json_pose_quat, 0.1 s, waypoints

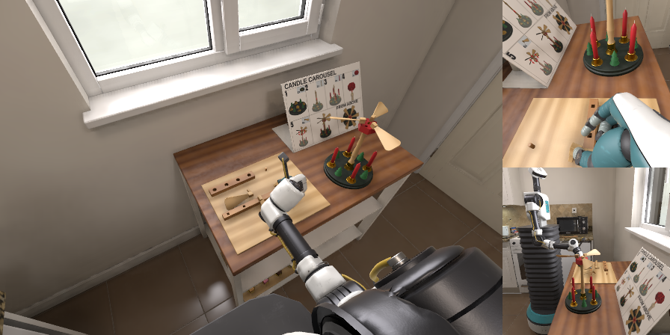R 490 -404 859, 70 5 -71, -12 -98 -18, 7, tips 15 31 124, 15 63 125, 6 43 74, -10 40 66, -22 39 59. Base. Head -28 49. Camera 60 -41 1560, 58 -31 -75, -47 -88 0
{"arm": {"position": [0.490, -0.404, 0.859], "rotation": [0.063, -0.921, 0.089, -0.375], "gripper": 0.007, "thumb": [0.015, 0.031, 0.124], "index": [0.015, 0.063, 0.125], "middle": [0.006, 0.043, 0.074], "ring": [-0.010, 0.040, 0.066], "little": [-0.022, 0.039, 0.059]}, "base": [0.000, 0.000, 0.000], "head": [-0.486, 0.850]}

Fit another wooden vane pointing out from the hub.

{"arm": {"position": [0.490, -0.403, 0.856], "rotation": [0.063, -0.920, 0.091, -0.376], "gripper": 0.008, "middle": [0.006, 0.043, 0.073], "ring": [-0.010, 0.040, 0.065], "little": [-0.021, 0.039, 0.058]}, "base": [0.000, 0.000, -0.001], "head": [-0.475, 0.853]}
